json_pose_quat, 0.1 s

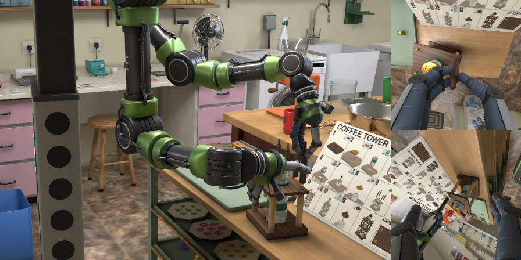R 379 -442 226, 57 54 -62, -81 22 -55, 126, tips 0 -75 146, 12 74 147, -12 74 147. L 524 -287 249, 1 5 -100, 17 -98 -5, 5, tips 0 12 144, 12 -13 146, -12 -7 146. Base. Camera -198 -1606 725, 28 92 -27, 96 -29 2
{"right": {"position": [0.379, -0.442, 0.226], "rotation": [0.434, -0.625, 0.649, -0.005], "gripper": 0.126, "thumb": [0.000, -0.075, 0.146], "index": [0.012, 0.074, 0.147], "middle": [-0.012, 0.074, 0.147]}, "left": {"position": [0.524, -0.287, 0.249], "rotation": [0.025, -0.996, -0.085, -0.006], "gripper": 0.005, "thumb": [0.000, 0.012, 0.144], "index": [0.012, -0.013, 0.146], "middle": [-0.012, -0.007, 0.146]}, "base": [0.000, 0.000, 0.000]}

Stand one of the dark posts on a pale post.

{"right": {"rotation": [0.433, -0.625, 0.649, -0.005]}, "left": {"position": [0.523, -0.287, 0.247], "rotation": [0.030, -0.996, -0.085, -0.007], "gripper": 0.000, "thumb": [0.000, -0.005, 0.136], "index": [0.012, 0.006, 0.137], "middle": [-0.012, 0.004, 0.140]}}
